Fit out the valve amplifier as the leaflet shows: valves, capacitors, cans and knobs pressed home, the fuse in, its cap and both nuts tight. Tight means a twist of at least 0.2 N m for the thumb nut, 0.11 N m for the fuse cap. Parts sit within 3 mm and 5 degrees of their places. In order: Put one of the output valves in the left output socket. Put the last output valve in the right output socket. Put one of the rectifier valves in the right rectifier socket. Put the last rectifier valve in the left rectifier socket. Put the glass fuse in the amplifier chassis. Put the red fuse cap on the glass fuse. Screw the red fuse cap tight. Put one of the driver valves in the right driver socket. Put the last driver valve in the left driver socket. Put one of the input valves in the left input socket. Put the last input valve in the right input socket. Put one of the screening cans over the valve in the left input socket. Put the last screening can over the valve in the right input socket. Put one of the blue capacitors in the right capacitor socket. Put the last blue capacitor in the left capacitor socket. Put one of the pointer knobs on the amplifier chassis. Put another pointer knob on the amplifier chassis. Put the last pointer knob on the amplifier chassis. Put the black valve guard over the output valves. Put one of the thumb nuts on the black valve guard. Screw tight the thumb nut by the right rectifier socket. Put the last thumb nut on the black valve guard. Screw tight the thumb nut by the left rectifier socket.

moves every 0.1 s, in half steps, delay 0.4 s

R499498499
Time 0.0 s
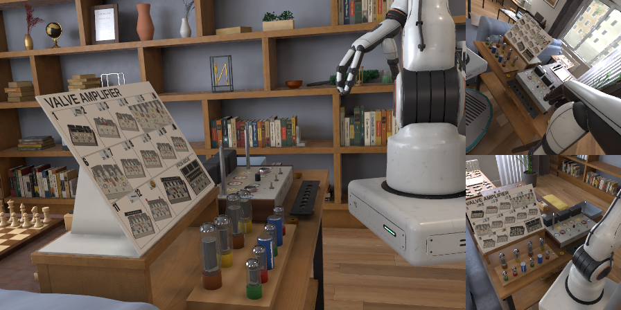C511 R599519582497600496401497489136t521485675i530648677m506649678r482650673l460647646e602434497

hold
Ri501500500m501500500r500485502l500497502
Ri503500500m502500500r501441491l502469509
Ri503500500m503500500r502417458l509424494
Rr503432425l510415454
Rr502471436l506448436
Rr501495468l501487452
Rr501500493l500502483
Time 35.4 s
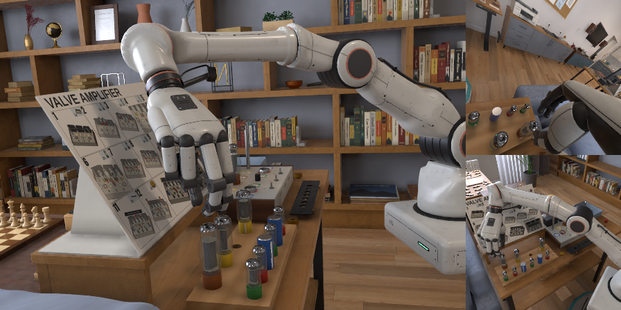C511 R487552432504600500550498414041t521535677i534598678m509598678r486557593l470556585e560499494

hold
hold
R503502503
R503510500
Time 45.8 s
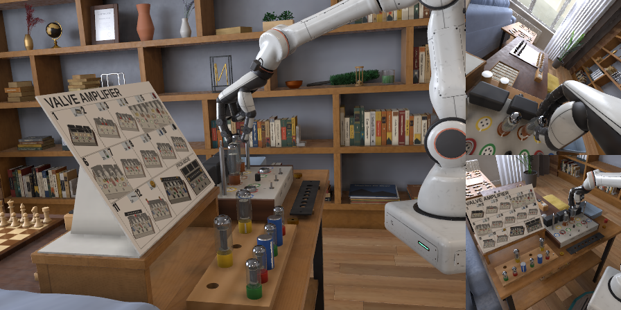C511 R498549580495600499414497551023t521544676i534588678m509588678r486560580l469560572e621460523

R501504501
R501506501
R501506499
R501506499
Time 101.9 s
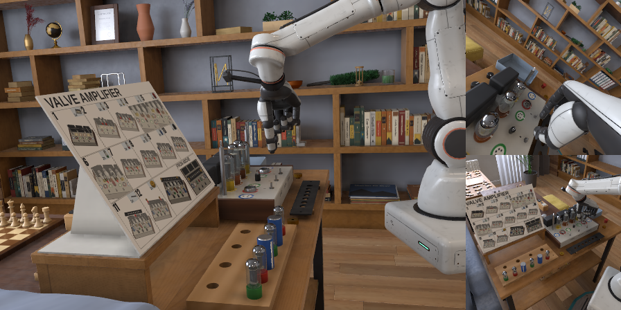C511 R524555574497600503526497597009t521545677i522588678m509562605r486557593l470555585e620460521

R510500528500496500500
R517502550500494500500t500497500i499504500
R523502573501492501500
R527504587501490501500t501497500i500504500
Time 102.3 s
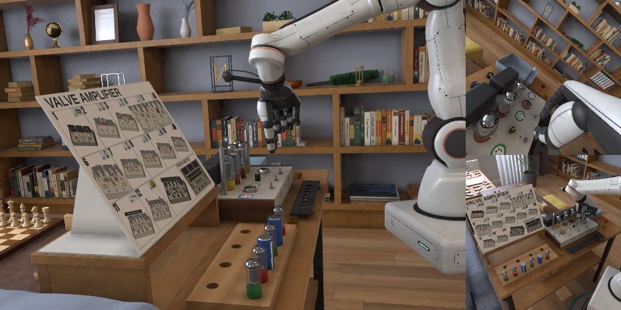C511 R524555574497600504526497597009t521545677i522588678m509562605r486557593l470555585e619460521

R528504588501490501500
R528504588503490500500t500496500i500504501
R527504587503490500500
R525508588503490500500t500496500i500505500
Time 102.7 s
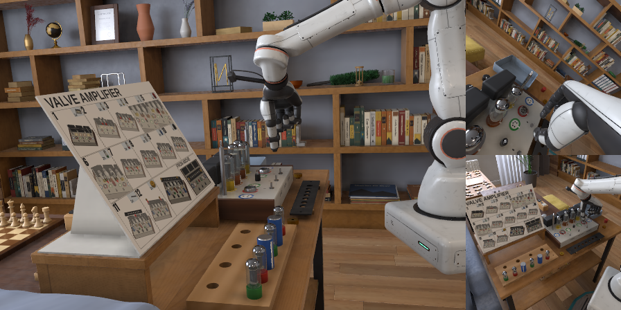C511 R526555582498600503522497598013t521542677i522590678m509562606r486557593l470555585e621460522

R524514587503488503500i499504500
R522520585504486501500t500497500i499504500
R522526582504486501500t500496500i499504500
R519532583503484500500t500496500i500504500
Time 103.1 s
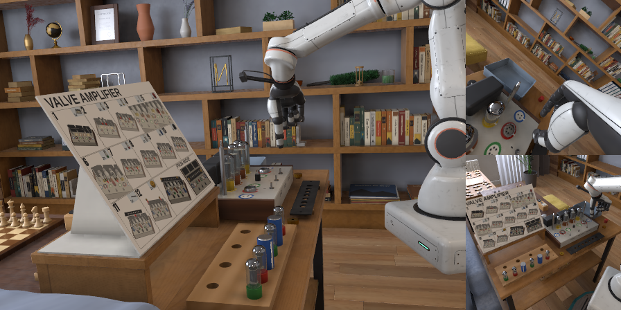C511 R532556601497600502514498599018t521538677i522594678m509562605r486557593l470555585e622460523

R519536583503484500500t500495500i500505500
R518536576503484503500t500497500i500503500
R516532566503486503500t500496500i500504500
R511526553504488501500t500497500
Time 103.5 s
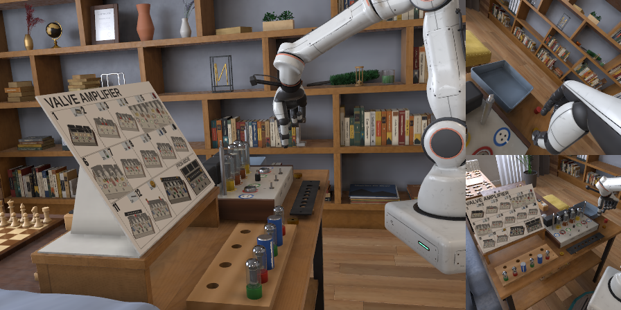C511 R537561622497600502503498600025t521534677i521599678m509562605r486557593l470555585e619460527

R508520539504492501500t500496500i499503500
R505512524504496501500
Ri500501500
hold
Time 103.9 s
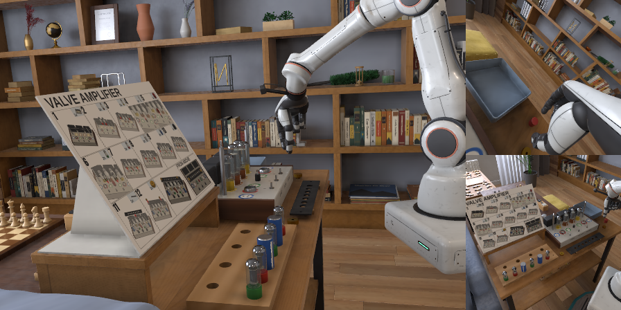C511 R541568637497600501491499600032t521530677i522604678m509562605r486557593l470555585e615462536

hold
hold
hold
hold
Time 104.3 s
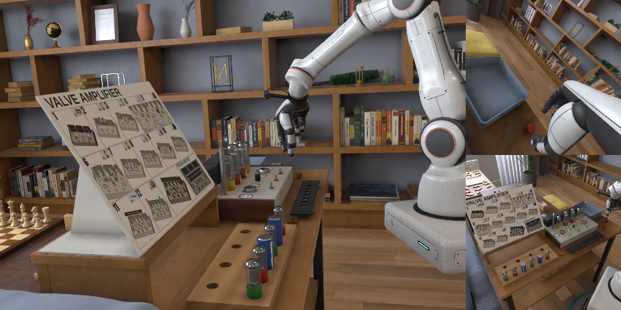C511 R542572645496600502486497599037t521526677i521607678m509562605r486557593l470555585e613463539

hold
R500500497
hold
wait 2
Rt500499500i500502500m500500501
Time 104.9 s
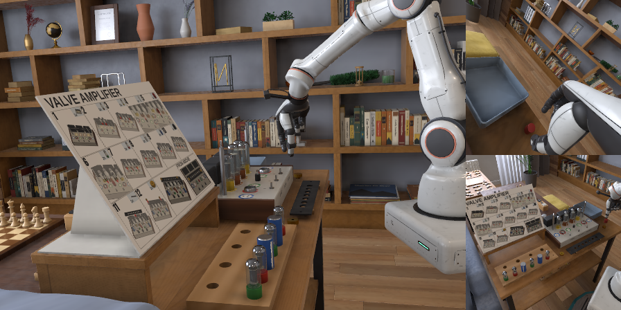C511 R542572645496600503486497599038t521526677i522607678m509562605r486557593l470555585e613463539

Rt500490502i501513502m499501516
Rt500477502i504526502m498513545
Rt500468500i509533499m498553565
Rt501475498i509525497m498584551
Rt500482496i507514496m502569522
hold
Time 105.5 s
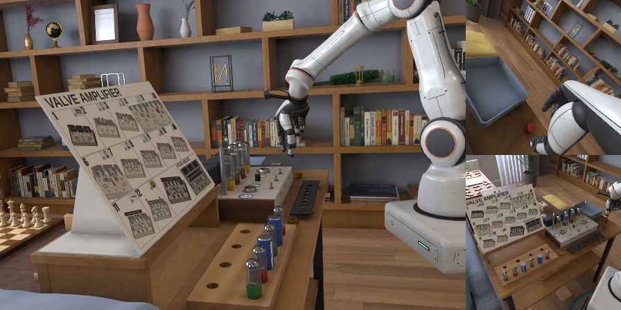C511 R542572645496600503486497599049t521519678i522617680m508561617r486557593l470555585e613463539

Ri502504499m502509499
Rm501503500
hold
hold
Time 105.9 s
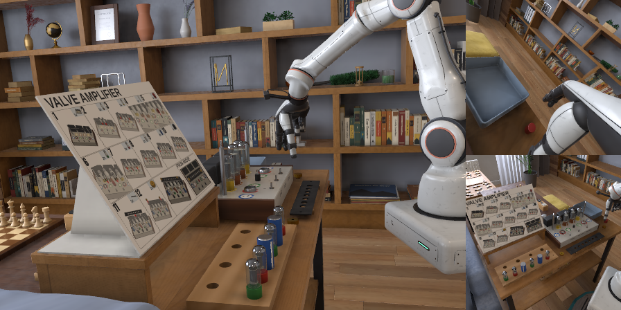C511 R542572645496600503486497599136t521487676i532644678m507644678r486557593l470555585e613463539

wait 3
Rt500503502i500498501m500497500
R500500500t500509502i500497501
R500502500t500510502i500495501m500492500
R501504499t500510501i500493500m500493500
R501504499t500510500i500491499m500490500
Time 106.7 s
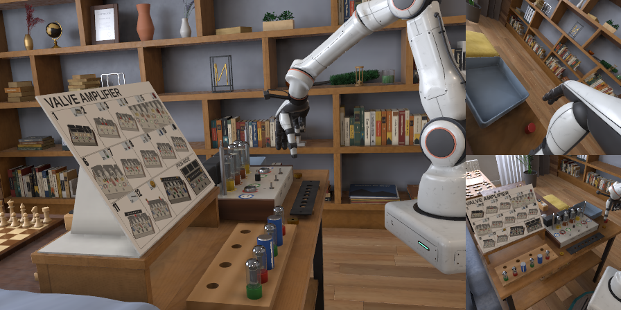C511 R542572645496600503486497599136t521484675i534647678m509649678r486557593l470555585e613463539

R501504499t500505500i500491499m500488500
R501504499t500507500i500489500m500488500
R500504497t500510500i500488500m500488500
R500504497t500510500i500488500m500488500
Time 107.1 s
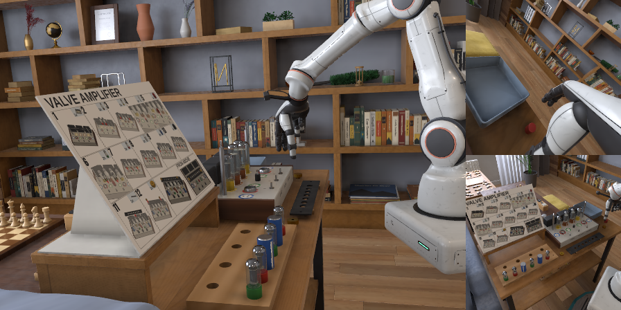C511 R542573645496600503486497599122t521497677i533639679m509640678r486557593l470555585e613463539

R501504499t500509500i500489500m500488500
R500506500t500509500i500488500m500488500
R500506500t500509500i500488500m500488500
R501508499t500509500i500488500m500488500
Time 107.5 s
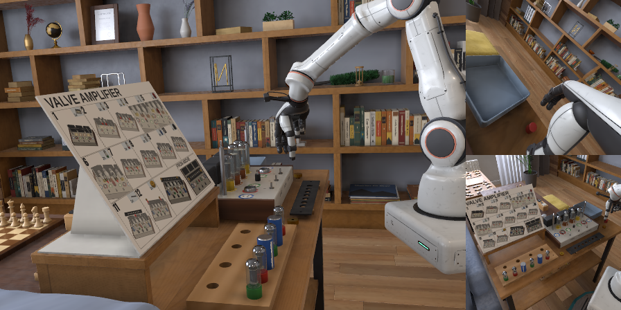C511 R542574645496600503486497599095t521508677i533624678m509624678r486557593l470555585e612463540

R501510499t500509500i500488500m500488500
R500516500t500510500i500495500m500495500
R500520500t500510500i500495500m500495500
R501516499t500506500i500499500m500499500
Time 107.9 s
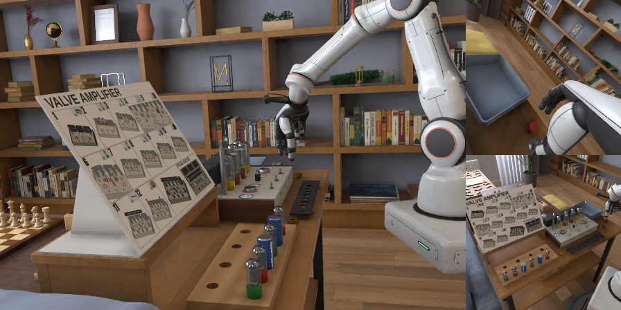C511 R542576645496600503486497599071t521518677i533610678m509610678r486557593l470555585e612464540

R501508499t500502499i500496499m500496499r500500499l500500499
Rt500502500i500498500m500498500r500500501l501500500
R501500499i501500500m500499500r500500501
Rt500505499i500499500m500499500r500501499l500500499
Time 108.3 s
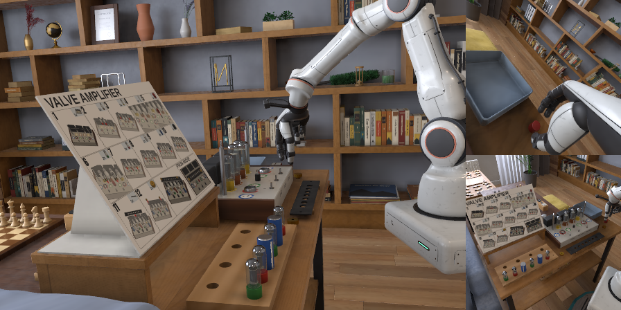C511 R542580645496600503486497599047t521531677i533599678m509599678r486557593l470555585e611464542

Rt500503500i500499500r500501500l499500500
R501500499t500503500l500501500
R501506499t500505499i500498499m500498499r500500498l501501498
R501512499t500501500i500499500m501500500r500499500l501500500
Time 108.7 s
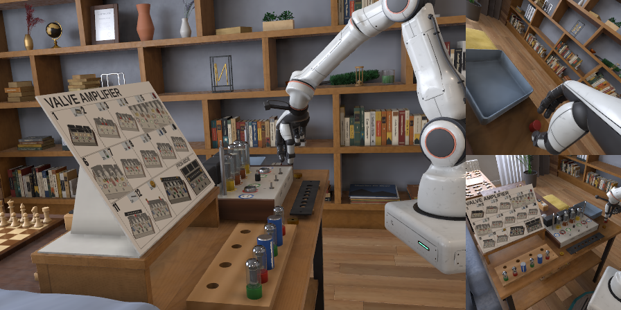C511 R542581645496600503486497599042t521534677i534597678m509597678r486557594l470555585e610464542

R501520499t500499500m500501500
R501524499i500501501m500501501
R500520497l500500501
R500512497
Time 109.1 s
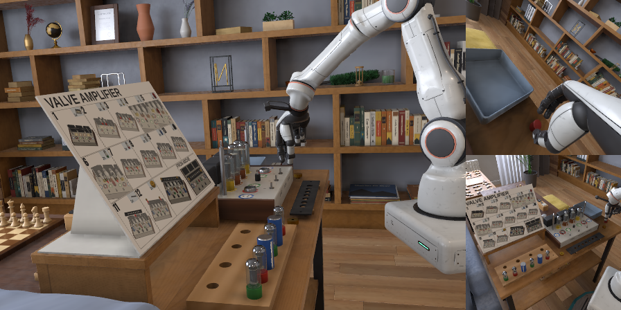C511 R542582645496600503486497599035t522539676i534595677m509595677r486558592l470556583e610465542

hold
R501500499
hold
hold
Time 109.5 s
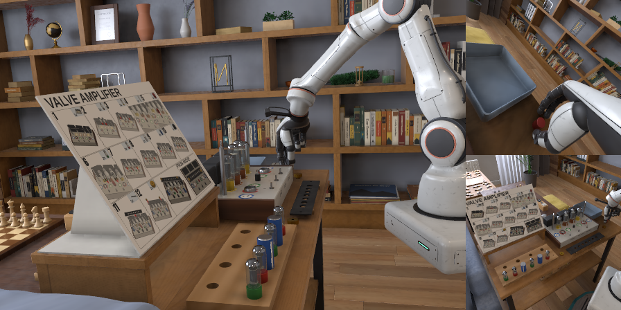C511 R542586645496600503486497599038t521537676i534596678m509596678r486557593l470556585e609465544

Rt500504500i500494500m500495500
hold
Rt500504500i500494500m500494500
Rt500504500i500494500m500494500
Ri500494500m500494500
Rt500503501i500494500m500494500
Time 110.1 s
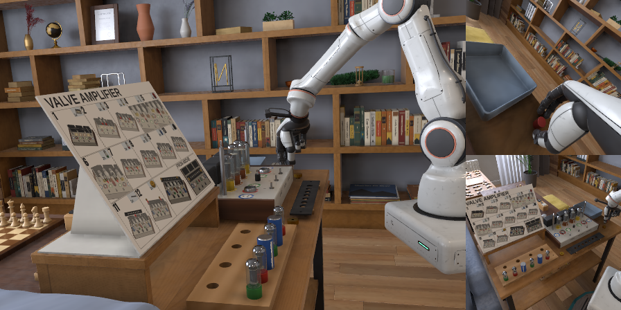C511 R542587645496600503486497599036t521538676i534595678m509595678r486557593l470556585e609466544

Rt500504500i500494499m500494499
Rt500499500i500499500m500494500
Rt500505499i499497499m500498499
Rt501511497i499495498m500497498r500501497l500500497
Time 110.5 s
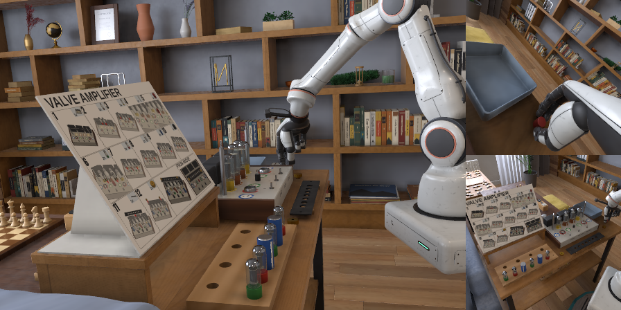C511 R542587645496600503486497599022t522543676i534586678m509587678r486557593l470556585e609466544

Rt501514496i499494498r500500496l501500496
Rt501513497m500496498r500500496
Ri499494498m499494497r500500496l501501496
R501494499i499493498r500501496
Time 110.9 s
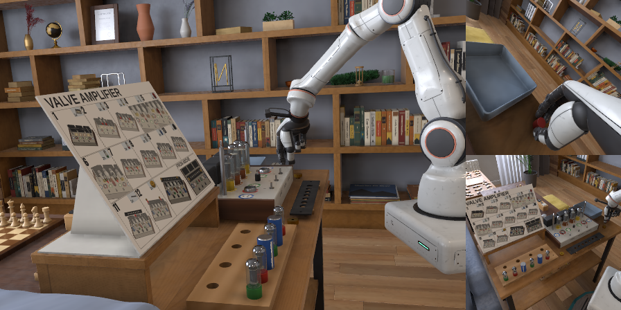C511 R542587645496600503486497599019t521542677i534583678m509582679r486557593l470556585e609466544

R500486500t501512497r500501496l501501497
R500474500r500501496l500501497
R501460499t501513497r500501496l500501497
R501440496m500494498r500501496l500501497
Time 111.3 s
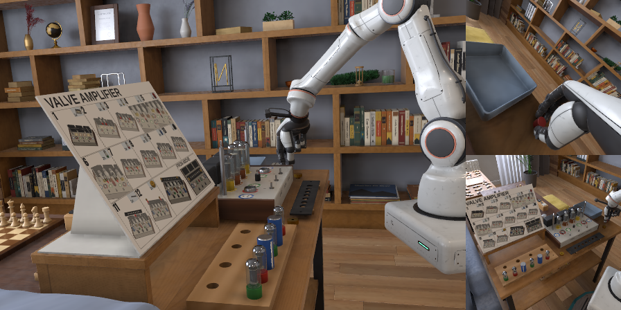C511 R542587645496600503486497599017t521545677i534583678m509583678r486557589l470556580e609466544

R498418496t502513496i498493498r500501497l500501497
R495410482t502514496r499502498
R489422455499504499500t502515495i498492497m500493497r499502498l499501498
R481444432499508499500i498491497m500492497
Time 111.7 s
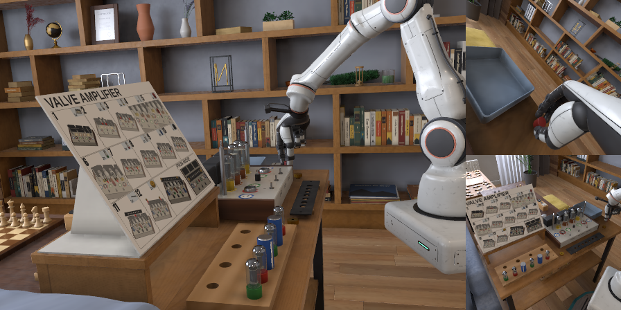C511 R542582645496600503486496599016t521545677i534582678m508583678r486558584l470558576e610465542

R476468416500508500500r500502499
R474488406499508499500
R474498404497510500500
R473500405497510500500
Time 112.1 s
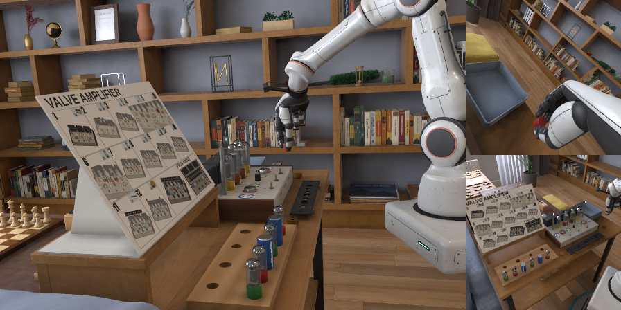C511 R541565640496600503487496599016t521546676i534583678m509583678r486560580l469559573e616462534

R473500405496510499500
R473498405496510499500
R473500405499508499500
R473500405499508499500
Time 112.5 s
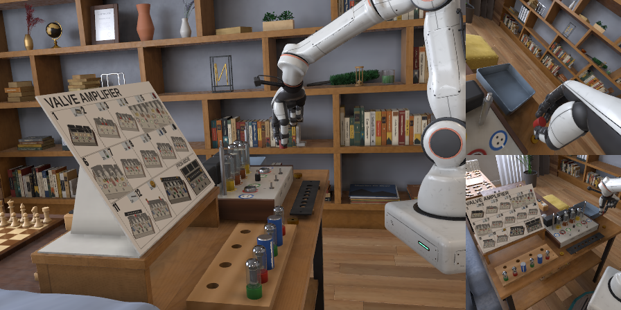C511 R535560621496600504495495600016t521545676i534582678m509583678r486561579l468559572e621460526

R470500405496506499500
R462500408496500499500
R449500416496492499500
R443500426496486499500
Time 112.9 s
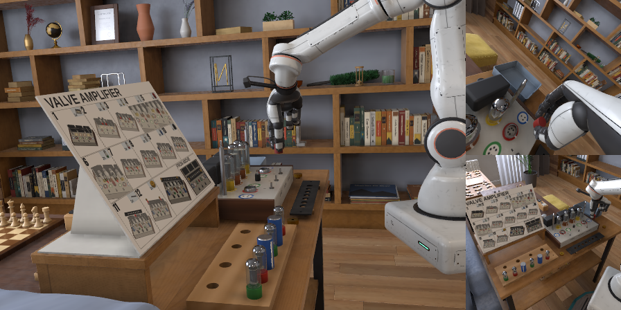C511 R530560600496600505502495600016t521545676i534582678m509583678r486561579l468559572e623460522

R445504442497482500500
R457510458497482500500
R476520476
R490520491497496503500
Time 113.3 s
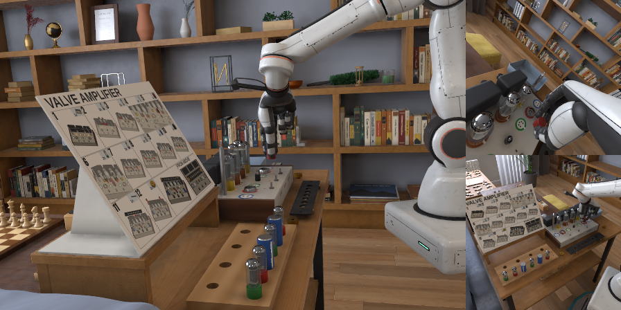C511 R521559581497600505503495600016t521545676i534582678m509583678r486561579l468559572e621460521

hold
hold
hold
hold
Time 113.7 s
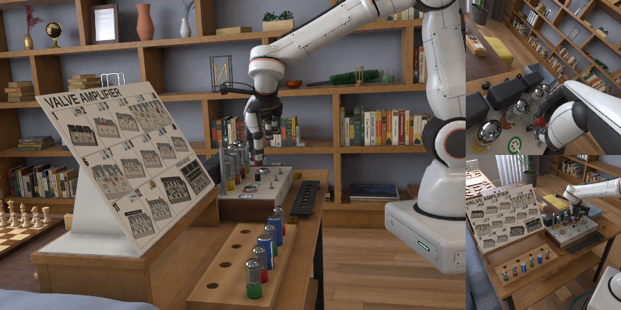C511 R512562571497600504492496600016t521545676i534582678m509583678r486561579l468559572e616460521

hold
hold
R501500501
hold
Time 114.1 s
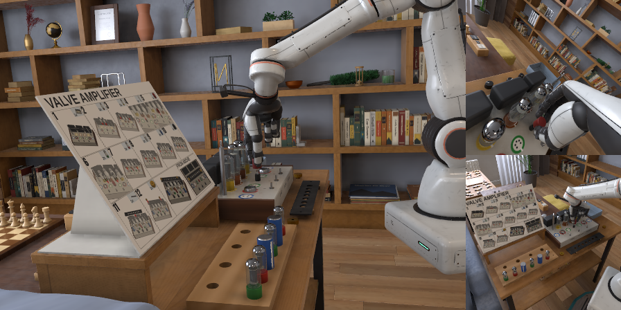C511 R511563571496600503491497600016t521545676i534582678m509583678r486561579l468559572e616460521

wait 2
R503502500
R503508500
R503510500
R503512500
R500512500
R500510500
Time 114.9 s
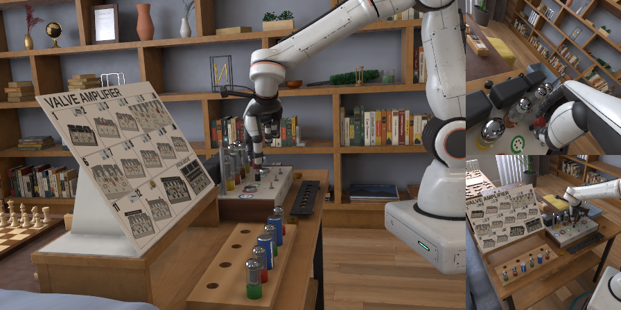C511 R511564571496600503491497600016t521545676i534582678m509583678r486561579l468559572e616460521

R500508500
R501508499
R501508499
R501506501
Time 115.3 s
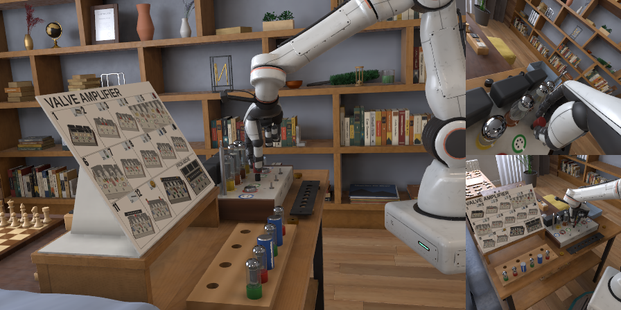C511 R511567571496600503491497600016t521545676i534582678m509583678r486561579l468559572e615461522

R501506501
R503506500
R503508500
hold
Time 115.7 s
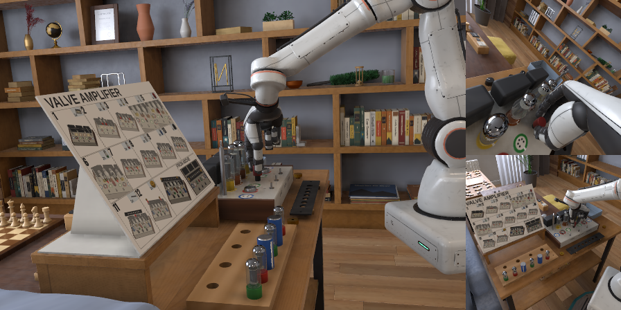C511 R511569570496600503491497600016t522545676i534582678m509583678r486561579l468559572e614461522

R503508500
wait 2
R503506500
R503504500499502499500
R503502500499514499500
R503504500500526500500
R503504500500532500500
R503504500499534499500
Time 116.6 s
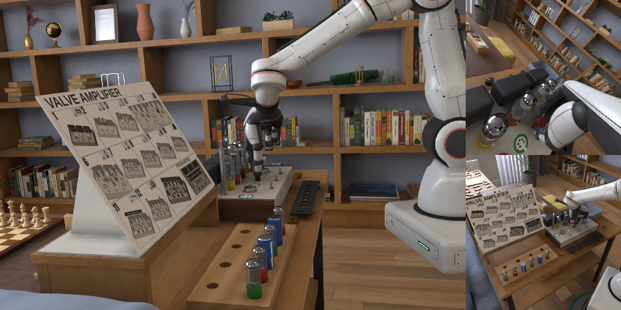C511 R511569571496600503491496600016t522545676i534582678m509582678r486561579l468559572e614461522

R501504501499534499500
R503504500499534499500
R503504500500534497500
R501504501500534497500
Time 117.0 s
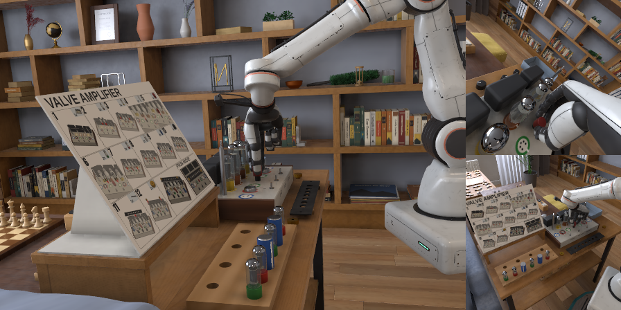C511 R511569571496600504504496600016t522545676i534582678m509582678r486561579l468559572e610462522

R503504500499534499500
R503502500499534499500
R503504500500534500500
R503504500500532500500
